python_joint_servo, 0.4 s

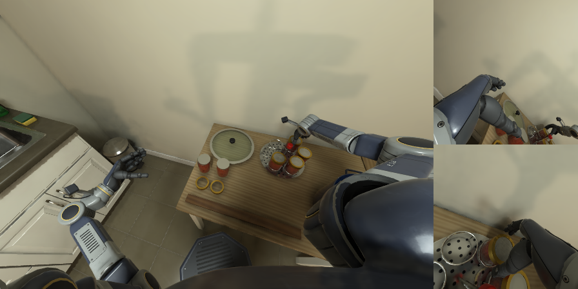R joints 68 79 -116 61 52 -43 68, 517 -579 107, -5 -4 -100, 66 -75 -1, 88, tips 14 -5 124, 24 98 126, 6 98 126, -10 40 63, -22 39 59. L joints 18 0 19 95 86 -80 3, 453 193 255, 17 -98 -7, -98 -17 0, 96, tips 15 12 123, 21 -106 124, 4 -106 125, -12 -107 121, -27 -103 103. Torso joints 689. Base. Camera 106 -19 743, 60 -14 -79, -23 -97 0
right.servo_j([1.187, 1.371, -2.019, 1.058, 0.903, -0.754, 1.180])
right.gripper.move(0.088)
right.move_thumb(0.014, -0.005, 0.124)
right.move_index(0.024, 0.098, 0.126)
right.move_middle(0.006, 0.098, 0.126)
right.move_ring(-0.010, 0.040, 0.063)
right.move_little(-0.022, 0.039, 0.059)
left.servo_j([0.316, 0.008, 0.333, 1.652, 1.497, -1.403, 0.054])
left.gripper.move(0.096)
left.move_thumb(0.015, 0.012, 0.123)
left.move_index(0.021, -0.106, 0.124)
left.move_middle(0.004, -0.106, 0.125)
left.move_ring(-0.012, -0.107, 0.121)
left.move_little(-0.027, -0.103, 0.103)
torso.move(0.689)
base.move(0.000, 0.000, 0.000)

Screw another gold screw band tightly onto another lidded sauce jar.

right.servo_j([1.224, 1.472, -1.995, 1.190, 0.949, -0.837, 1.198])
right.move_thumb(0.015, -0.005, 0.124)
right.move_ring(-0.010, 0.040, 0.066)
right.move_little(-0.021, 0.039, 0.060)
left.servo_j([0.316, 0.008, 0.333, 1.653, 1.497, -1.405, 0.056])
left.move_index(0.021, -0.105, 0.124)
left.move_little(-0.028, -0.104, 0.102)
